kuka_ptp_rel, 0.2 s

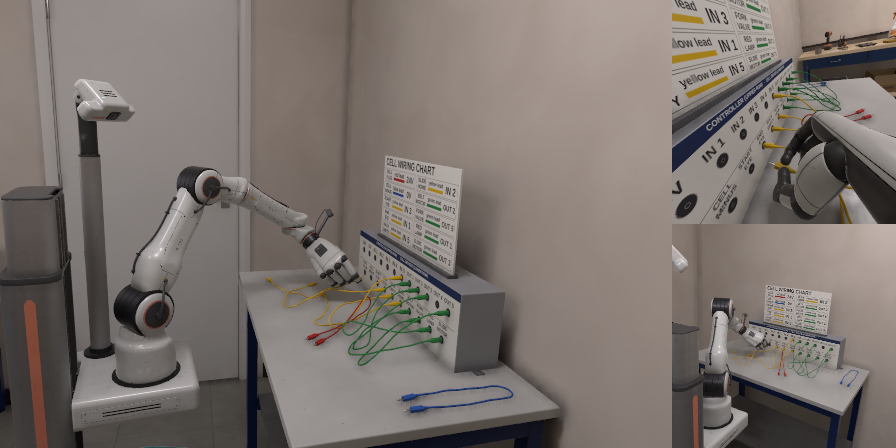R joints -30 24 94 -84 82 145, 725 122 69, 69 -8 -72, -12 -99 0, 0, tips 23 53 154, 26 78 157, 9 65 88, -15 61 79, -31 59 72. Torso joints 284. Base. Camera 66 -1282 573, 37 91 -20, 93 -37 4

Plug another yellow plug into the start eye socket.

PTP_REL {A1 0.75, A2 2.46, A3 -1.49, A4 -0.09, A5 -1.32, A6 1.07}
